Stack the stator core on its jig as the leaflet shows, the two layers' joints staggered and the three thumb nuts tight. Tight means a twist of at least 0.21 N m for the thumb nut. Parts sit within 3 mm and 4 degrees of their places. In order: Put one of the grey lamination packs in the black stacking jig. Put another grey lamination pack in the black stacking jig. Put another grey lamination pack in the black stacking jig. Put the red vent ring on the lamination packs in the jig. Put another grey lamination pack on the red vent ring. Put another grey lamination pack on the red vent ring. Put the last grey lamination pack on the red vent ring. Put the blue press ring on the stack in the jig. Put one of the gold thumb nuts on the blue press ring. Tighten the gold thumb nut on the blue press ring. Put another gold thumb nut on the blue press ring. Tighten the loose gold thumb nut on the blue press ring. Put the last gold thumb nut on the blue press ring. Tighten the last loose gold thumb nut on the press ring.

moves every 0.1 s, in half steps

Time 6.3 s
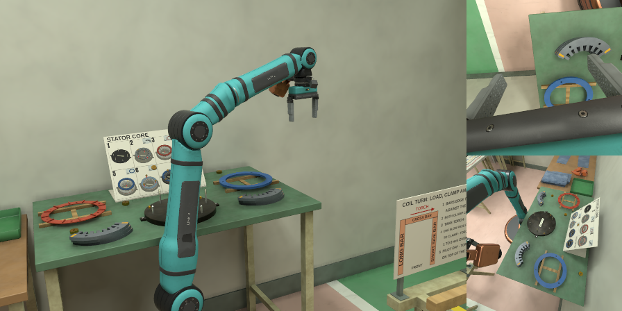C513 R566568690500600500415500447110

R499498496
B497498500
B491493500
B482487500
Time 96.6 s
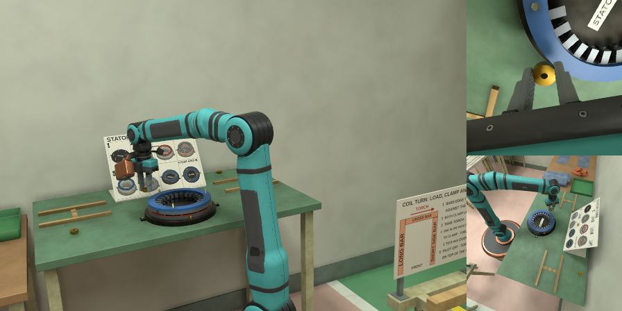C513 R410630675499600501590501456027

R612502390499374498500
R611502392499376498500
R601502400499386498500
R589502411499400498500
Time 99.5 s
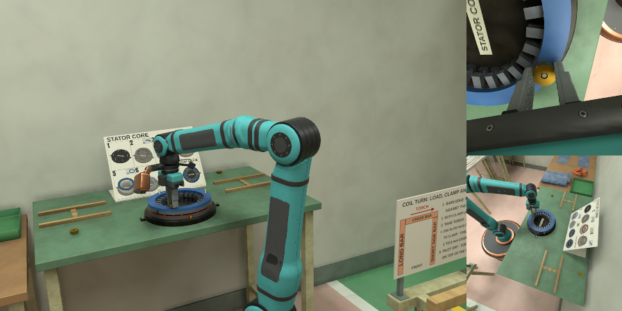C513 R438636648500600500550500414027

R502500499500640500500
R502500499500640500500
R502500499500640500500
R502500499500640500500
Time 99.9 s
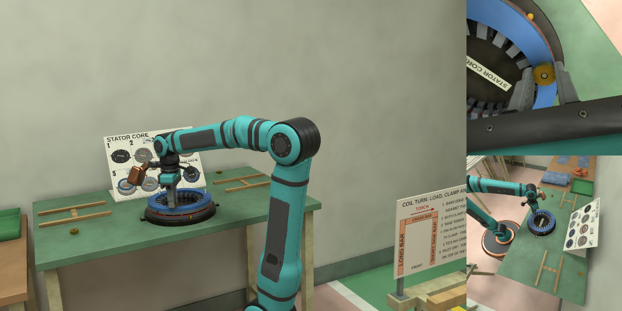C513 R438636648500600500472500404027

R502500499500640500500
R502500499500640500500
R502500499500640500500
R502500499500640500500
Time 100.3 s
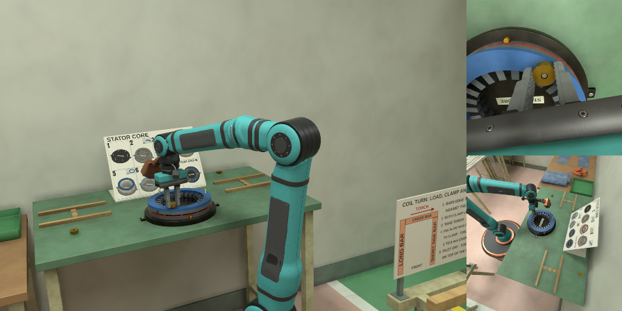C513 R438636648500600500412500453027

R502500499500640500500
R502500499500640500500
R502500499499640498500
R502500499499640498500
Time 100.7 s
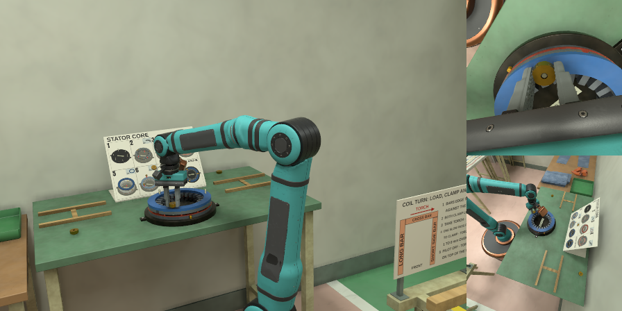C513 R438637648500600500405500531027

R502500499499640498500
R502500499500640500500
R502500499500640500500
R502500499499640498500
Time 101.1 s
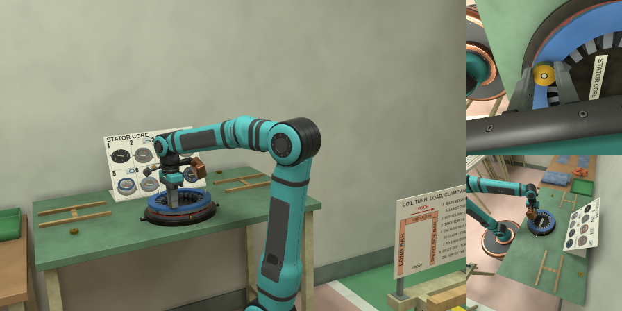C513 R438637648499600500457500590027

R502500499499640498500
R502500499500640500500
R502500499500640500500
R502500499498612501500
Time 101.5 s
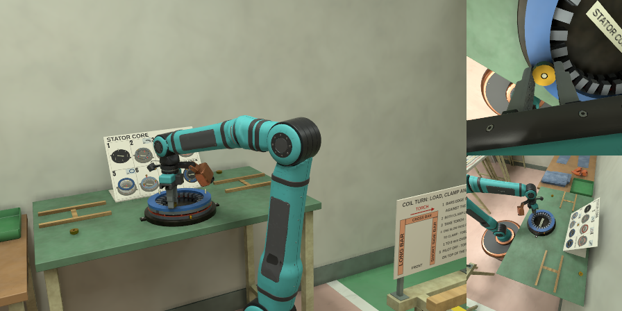C513 R438637648500600501535500594027

R502500499498570501500
hold
hold
hold
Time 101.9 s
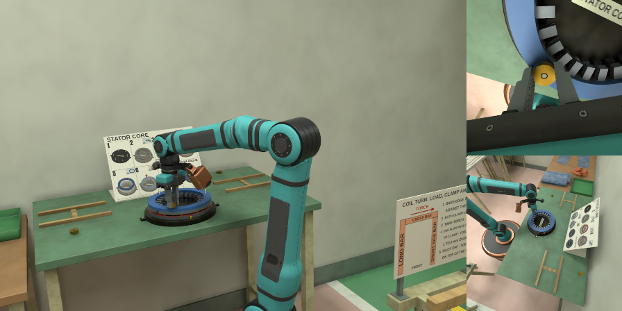C513 R438637648500600500554500584027

hold
R502500499500498500512
hold
hold
